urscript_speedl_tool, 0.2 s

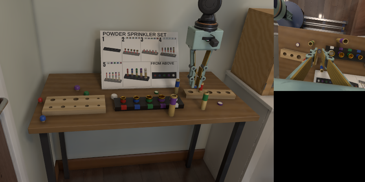R 291 438 907, 2 100 0, -99 2 -17, 17. Base. Camera 1368, 3 48 87, 100 -6 0

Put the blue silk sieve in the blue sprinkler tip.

speedl(in_tool([-0.017, 0.228, 0.031, 0.00, 0.00, 0.00]), a=5)
rq_move(255)
set_base([0.000, 0.000, 0.00])
